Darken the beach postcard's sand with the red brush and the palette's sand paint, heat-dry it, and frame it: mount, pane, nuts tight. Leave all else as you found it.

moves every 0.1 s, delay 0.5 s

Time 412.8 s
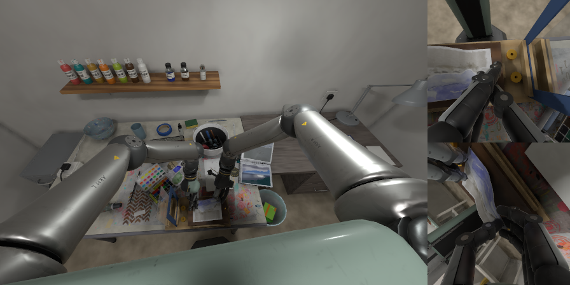C552 R507696313480581444554556562000t500498641i523506646m500509647r477506645e563576329 L472699306496582443400500508000t500478643i523497654m500468658r477491655e442585307 E491552

Rm500481490r500498500 L502499496
hold
hold
hold
R500501499
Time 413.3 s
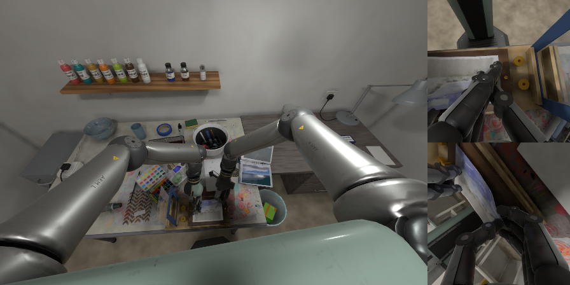C552 R509700313480581444554556562000t500498641i523506646m500509647r477505645e563579328 L476699302495582443400500508000t500478643i523497654m500468658r477491655e442586306 E491552

R500502500
hold
hold
hold
L500502498
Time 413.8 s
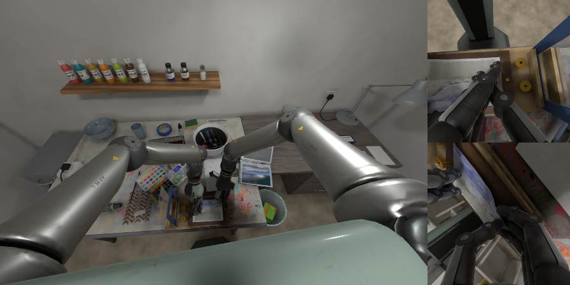C552 R509701313480581444554556562000t500498641i523505645m500509647r477506646e563579328 L477699301496582443400500508000t500478643i523497654m500468658r477491655e442586307 E491552

L500504498
L499504499
L498504499
L497504499
L496505499
